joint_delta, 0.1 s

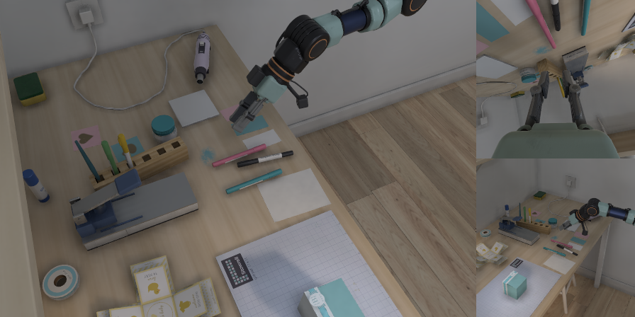R joints 13 -16 113 -8 -54 -145, 383 -113 119, 63 -26 -73, 61 74 27, 25. Torso joints 440. Base. Camera 879 314 816, -47 -40 -79, -65 76 0

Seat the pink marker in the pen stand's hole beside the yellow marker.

R441458493418535453500 B500500500
